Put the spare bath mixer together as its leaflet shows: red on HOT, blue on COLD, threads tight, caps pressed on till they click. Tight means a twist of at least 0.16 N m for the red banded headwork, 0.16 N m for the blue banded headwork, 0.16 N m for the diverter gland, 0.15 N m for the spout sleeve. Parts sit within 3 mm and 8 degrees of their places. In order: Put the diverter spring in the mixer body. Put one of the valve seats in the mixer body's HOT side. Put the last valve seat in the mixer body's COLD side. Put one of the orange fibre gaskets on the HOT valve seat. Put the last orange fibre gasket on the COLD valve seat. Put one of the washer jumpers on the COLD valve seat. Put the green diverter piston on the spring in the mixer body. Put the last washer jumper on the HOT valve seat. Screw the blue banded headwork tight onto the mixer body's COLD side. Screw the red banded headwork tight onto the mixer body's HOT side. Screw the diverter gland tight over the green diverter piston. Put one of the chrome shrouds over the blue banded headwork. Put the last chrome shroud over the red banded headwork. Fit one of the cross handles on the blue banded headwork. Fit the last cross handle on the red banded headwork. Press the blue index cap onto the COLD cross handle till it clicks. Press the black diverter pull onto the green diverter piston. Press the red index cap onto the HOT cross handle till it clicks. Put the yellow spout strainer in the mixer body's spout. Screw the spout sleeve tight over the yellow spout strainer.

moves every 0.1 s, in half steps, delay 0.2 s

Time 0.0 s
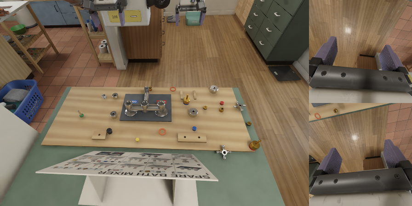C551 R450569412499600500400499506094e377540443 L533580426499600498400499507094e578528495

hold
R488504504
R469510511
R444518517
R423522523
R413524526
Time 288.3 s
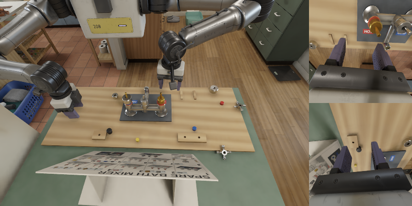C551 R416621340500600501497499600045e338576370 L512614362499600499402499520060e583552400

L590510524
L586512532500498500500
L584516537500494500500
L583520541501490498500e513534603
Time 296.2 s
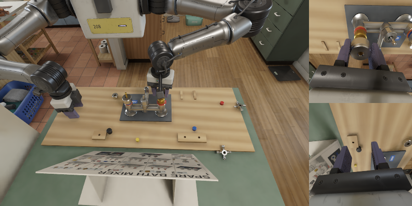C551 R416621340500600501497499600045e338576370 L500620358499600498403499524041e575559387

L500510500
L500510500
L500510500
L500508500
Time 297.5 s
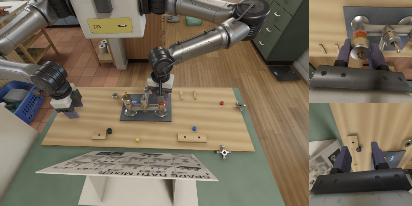C551 R416621340500600501497499600045e338576370 L499626358499600498403499524041e574561387

L501516498
L500512500
L500510500
L500510500
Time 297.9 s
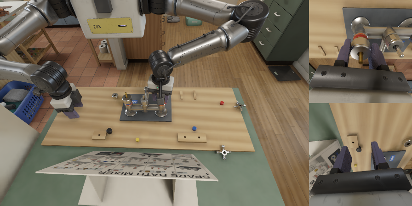C551 R416621340500600501497499600045e338576370 L500629358499600499403499524041e574563386

L500508500
L499506502
hold
hold
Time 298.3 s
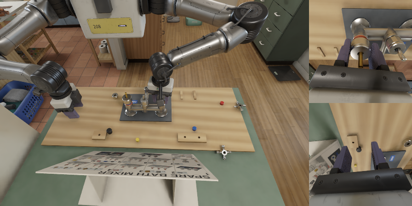C551 R416621340500600501497499600045e338576370 L500630358499600498403499524041e574564386

hold
L500502500500500500527
hold
hold
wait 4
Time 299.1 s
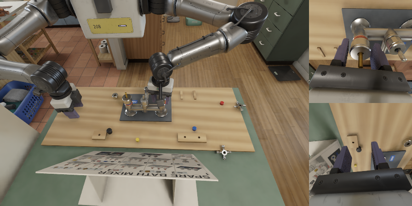C551 R416621340500600501497499600045e338576370 L500631358499600498403499524053e573564386

hold
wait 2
L500494500
L502486501
L502474501
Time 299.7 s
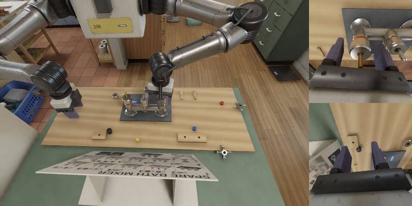C551 R416621340500600501497499600045e338576370 L500630358499600498403499524068e574564386

L500466500
L504458500
Re500500500 L515450500e513472516
L539452501500502500500
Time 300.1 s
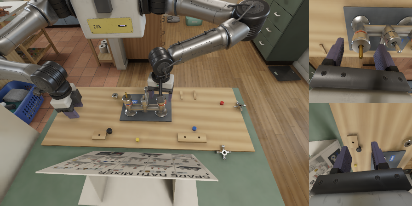C551 R416621340500600501497499600045e338576370 L500624358499600498403499524068e574562387

L564466503500506500500
L580482505501512498500
L582490506501524498500
L578496505500532500500
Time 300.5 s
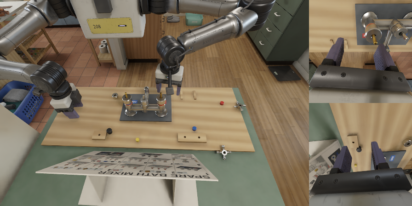C551 R416621340500600501497499600045e338576370 L510616358499600498404499527068e580558395

L571498501500534500500
L565502501500534500500
L560506501500534500500
L558508502500534500500
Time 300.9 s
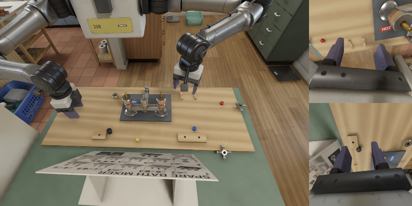C551 R416621340500600501497499600045e338576370 L526615359498600499413499549068e588559410

L558508502501534498500
L558508502501534498500
L556510502500534500500
L556512502500536500500
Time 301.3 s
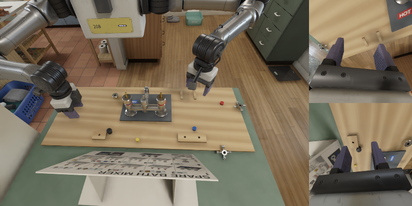C551 R416621340500600501497499600045e338576370 L538616359498600500428499569068e592560421

L558514502500536500500
L558514502498534499500
L559516503498534499500
L563520505500534500500
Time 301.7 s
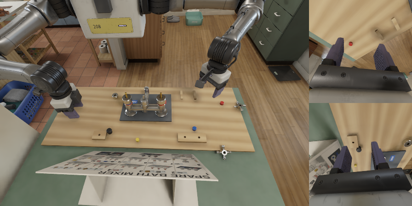C551 R416621340500600501497499600045e338576370 L550619360498600500449499586068e593561429

L566522504500534500500
L569526505500534500500
L576534506501532498500
L578542506501526498500
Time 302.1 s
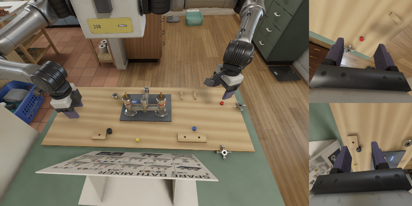C551 R416621340500600501497499600045e338576370 L564623361497600500472499596068e594562436

L578546505498518499500
L574548505498510499500
L565552505
L552552505
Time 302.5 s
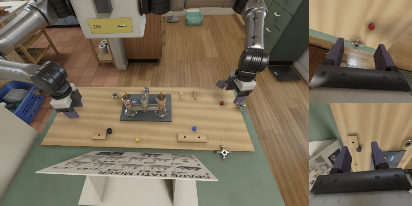C551 R416621340500600501497499600045e338576370 L580633362498600500489499599068e595562440

L540548504500500500500
L528542501
L519536501
L512528503
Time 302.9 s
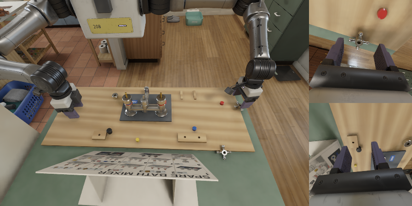C551 R416621340500600501497499600045e338576370 L591644363498600501490499599068e595563439

L507520503
L504512502
hold
hold
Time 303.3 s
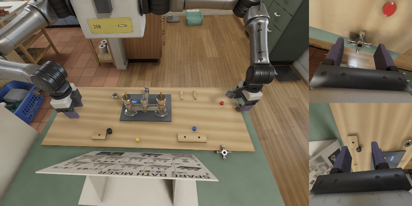C551 R416621340500600501497499600045e338576370 L593649364498600501490499599068e594564436

hold
L503508499
L503516499
L501520498
L500518500
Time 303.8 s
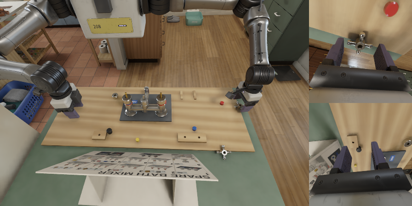C551 R416621340500600501497499600045e338576370 L594651364498600501490499599068e594564436

L500514500
L500512500
L500508500
hold
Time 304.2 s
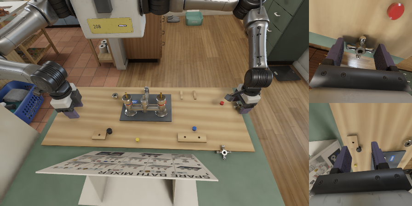C551 R416621340500600501497499600045e338576370 L593654364498600501490499599068e594564434

hold
L500500500500500500497
L500500500500500500508
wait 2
L500500500500500500497
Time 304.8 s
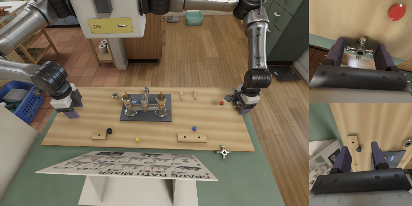C551 R416621340500600501497499600045e338576370 L593655364498600501490499599065e594565433

hold
hold
L500500500500500500508
L500500500500500500497
hold
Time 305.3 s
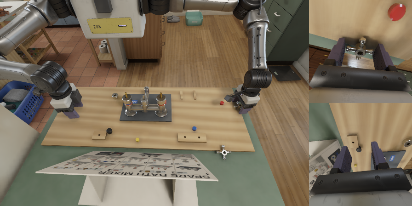C551 R416621340500600501497499600045e338576370 L593655364498600501490499599062e594565433

hold
L500500500500500500497
hold
L500500500500500500497
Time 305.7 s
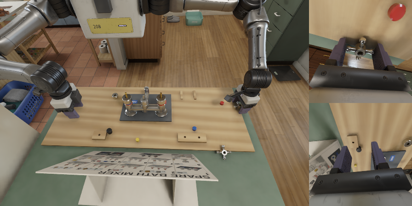C551 R416621340500600501497499600045e338576370 L593655364498600501490499599057e594565433

hold
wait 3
L500500500500500500495
hold
L500500500500500500495
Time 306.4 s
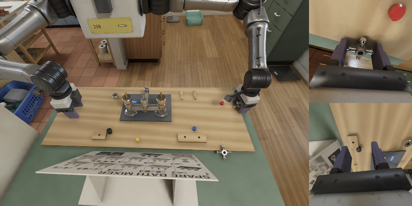C551 R416621340500600501497499600045e338576370 L593655364498600501490499599056e594565433

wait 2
L500494500
L501486498
L501478498
L498472499
L496462500
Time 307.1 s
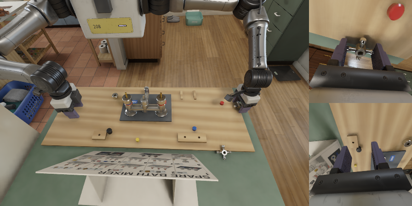C551 R416621340500600501497499600045e338576370 L593654363498600501490499599055e594564434

L492454499
L484446496
L477440497500502500500
L469438496
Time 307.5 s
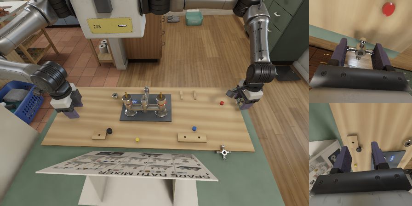C551 R416621340500600501497499600045e338576370 L592646363498600500490499599055e594563437

L462440497500504500500
L451446497
L445452497502506501500
L441458495502508501500
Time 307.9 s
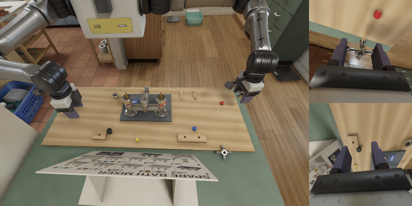C551 R416621340500600501497499600045e338576370 L586633363498600500492500600055e595562441

L440462494500508500500
L435466495500506500500
L431470495499506502500
L429476494499506502500
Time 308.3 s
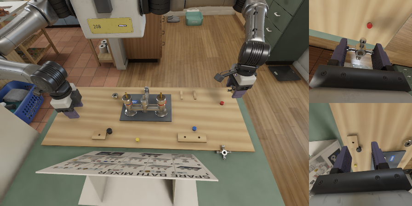C551 R416621340500600501497499600045e338576370 L574623362499600501497499600055e595561440

L429478494500506500500
L427480493502506501500
L427482493500506500500
L428486496500506500500
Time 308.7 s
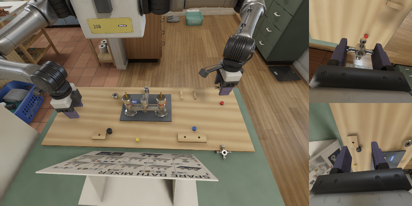C551 R416621340500600501497499600045e338576370 L558617361498600500501500600055e594561435

L428486496500506500500
Re500500500 L429490494e489494448
L427492493501502503500
L426492495499502502500
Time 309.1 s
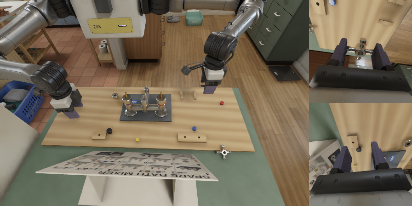C551 R416621340500600501497499600045e338576370 L542614360499600501505499600055e593562426

L425496499
L425496499
L425494499
L425496499
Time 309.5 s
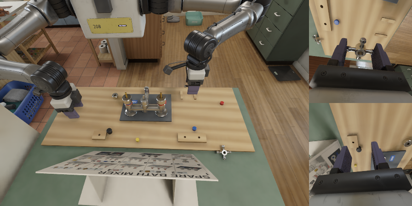C551 R416621340500600501497499600045e338576370 L526613359498600500507500600055e589561413

L425498499e464494431
L425498497
L425498497
L426498501
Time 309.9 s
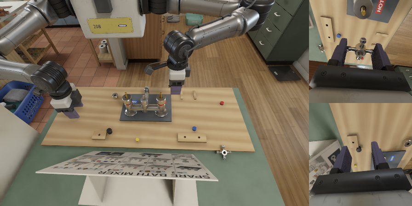C551 R416621340500600501497499600045e338576370 L510612359498600501507500600055e583561399

L425498503
L427496504
L428494502e445494440
L427494504e440492442
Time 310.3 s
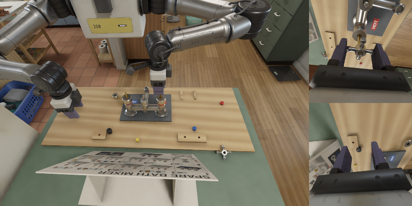C551 R416621340500600501497499600045e338576370 L493611359498600500507500600055e573561385

L425496503e436496445
L428500502e435500449
L432502502
L440504503
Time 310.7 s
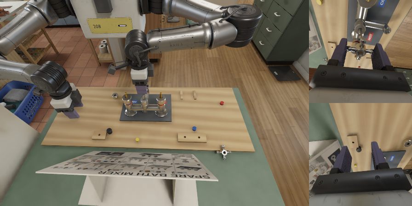C551 R416621340500600501497499600045e338576370 L477610360498600500507500600055e560560372

L449506503
L462510502
L473514502
L484514502
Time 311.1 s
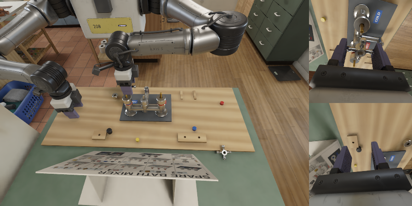C551 R416621340500600501497499600045e338576370 L464611360498600501507500600055e547561364

L493510501
L498506499
hold
hold
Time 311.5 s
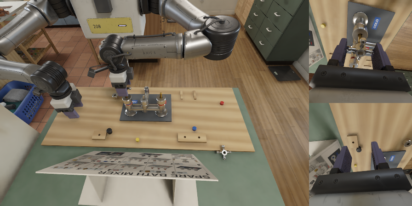C551 R416621340500600501497499600045e338576370 L460614360498600500507500600055e543563362

hold
L500504500
L500508500
L500508500
L500506500
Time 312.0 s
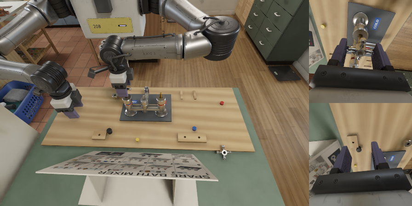C551 R416621340500600501497499600045e338576370 L460615360498600500507500600055e543563362

L500506500
L500508500
L500508500
L500506500
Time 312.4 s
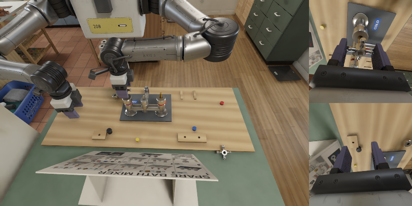C551 R416621340500600501497499600045e338576370 L460617360498600500507500600055e543564362

L500506500
L501508498
L500506500
L500502500
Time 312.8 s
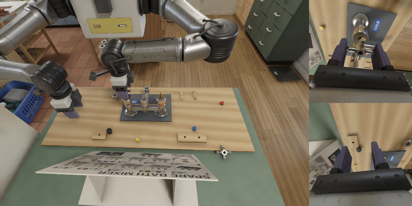C551 R416621340500600501497499600045e338576370 L460618360498600500507500600055e543565362

hold
hold
hold
L500504500
L500510500
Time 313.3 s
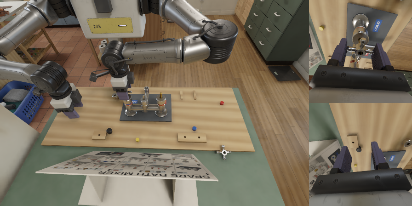C551 R416621340500600501497499600045e338576370 L460619360498600500507500600055e543566362

L500514500
L500514500
L501514498
L501514498
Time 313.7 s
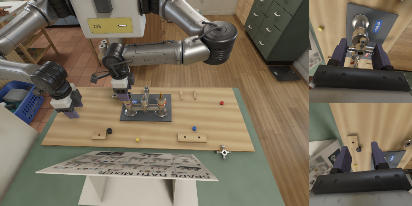C551 R416621340500600501497499600045e338576370 L460621360498600501507500600055e543567362

L500514500
L500512500
L500508500
L500506500
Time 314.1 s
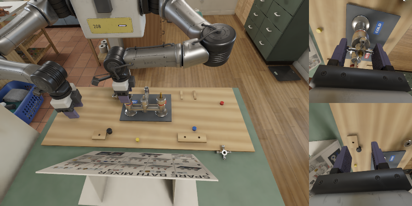C551 R416621340500600501497499600045e338576370 L460624360498600501507500600055e543569362

hold
hold
L500506500500500500515
L500506500500500500513
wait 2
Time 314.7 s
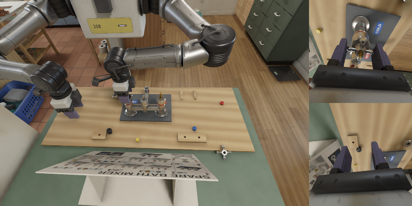C551 R416621340500600501497499600045e338576370 L460625360498600501507499600055e543569362

hold
hold
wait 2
L500494500
L500486500
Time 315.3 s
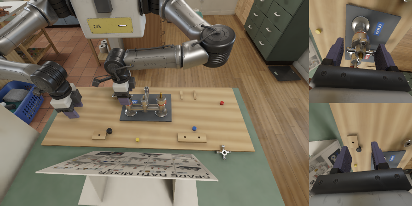C551 R416621340500600501497499600045e338576370 L460625360498600501507500600068e543570362

L500474500
L500462500
L513462499e511470505
L537468494
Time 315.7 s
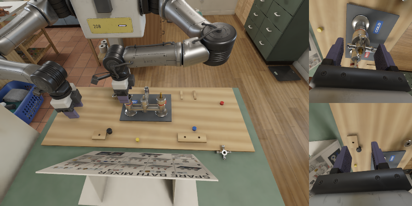C551 R416621340500600501497499600045e338576370 L460621360498600501507500600068e543568362

L561478489
L576484484503496499500
L583492478503488497500
L586496471502478494500
